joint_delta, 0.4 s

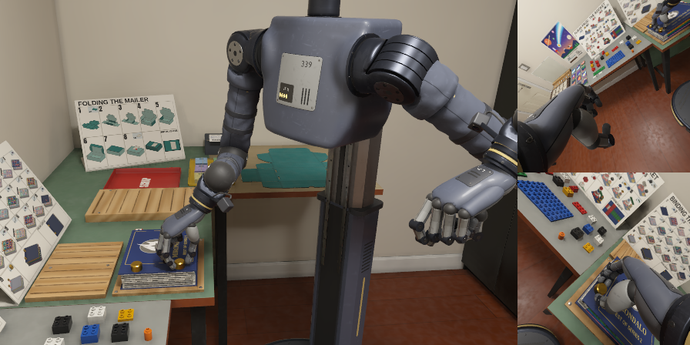R joints -4 18 -43 119 -23 -87 63, 377 -106 72, 0 0 -100, 95 -31 0, 22, tips 15 28 124, 24 65 125, 5 65 125, -10 43 56, -22 42 51. L joints -47 34 73 135 93 -90 -33, 230 435 303, 0 0 -100, -88 48 0, 22, tips 16 -21 107, 17 -73 108, 6 -44 74, -10 -40 66, -21 -39 60. Torso joints 810. Base. Camera 823 685 631, -61 -71 -35, -76 65 2

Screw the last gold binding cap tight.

R586697449524805739226513t500493500i500506500m501507500r500498506l501498504 L500501500499501500500499t500500500i500500500m500500500r500500499l500500500 B500500500
